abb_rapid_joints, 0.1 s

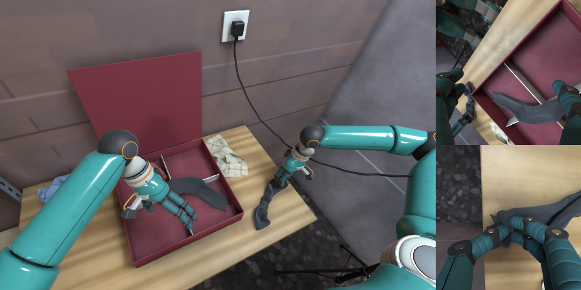R joints 115 95 -88 118 101 -72 -45, 463 -296 761, -1 11 -99, -3 99 11, 0, tips 0 -7 143, 12 8 145, -12 8 145. L joints 121 67 -66 92 122 -101 -86, 486 144 906, -31 -22 -93, 76 54 -38, 120, tips 0 70 145, 12 -68 146, -12 -68 146. Torso joints 300. Base. Camera 252 190 1447, 53 -39 -75, -51 -85 8
T_ROB_R: MoveAbsJ [115.3,94.9,-88.0,117.7,101.3,-71.6,-44.9], vmax, fine, tool0;
T_ROB_R: g_MoveTo 0.0;
T_ROB_R: Set_thumb [0.0,-6.7,142.8];
T_ROB_R: Set_index [11.5,7.7,144.6];
T_ROB_R: Set_middle [-11.5,7.6,144.8];
T_ROB_L: MoveAbsJ [120.8,66.8,-65.9,92.3,122.1,-101.0,-85.5], vmax, fine, tool0;
T_ROB_L: g_MoveTo 120.1;
T_ROB_L: Set_thumb [0.0,69.6,145.3];
T_ROB_L: Set_index [11.5,-67.7,146.5];
T_ROB_L: Set_middle [-11.5,-67.5,146.5];
Set_torso [300.2];
Set_base [0.0,0.0,0.0];

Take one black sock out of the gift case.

T_ROB_R: MoveAbsJ [117.3,95.8,-85.7,118.6,104.3,-74.2,-44.4], vmax, fine, tool0;
T_ROB_R: Set_thumb [0.0,-2.4,141.1];
T_ROB_R: Set_index [11.5,3.8,143.5];
T_ROB_R: Set_middle [-11.5,3.4,143.6];
T_ROB_L: g_MoveTo 119.9;
T_ROB_L: Set_thumb [0.0,69.2,144.9];
T_ROB_L: Set_index [11.5,-67.4,146.8];
T_ROB_L: Set_middle [-11.5,-67.1,147.0];
